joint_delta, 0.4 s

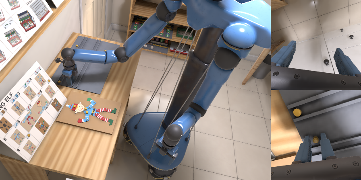R joints 21 32 70 0 -102 -148, 583 -411 22, 0 0 -100, -80 -60 0, 25. L joints 15 -1 117 0 -114 0, 407 303 28, 3 1 -100, -26 97 0, 94. Torso joints 654. Base. Camera 964 578 1120, -47 -49 -74, -80 58 13

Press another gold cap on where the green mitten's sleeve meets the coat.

R500500495500506501475 B500500500
